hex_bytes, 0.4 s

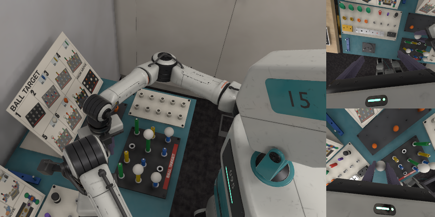R -144 935 506, -2 100 0, 86 1 51, 36. L -105 733 251, 0 100 0, -4 0 100, 128. Camera 1949, 5 80 60, 100 -6 0

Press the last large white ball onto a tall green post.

63C98D7A9800800800CBB800800800800800800000
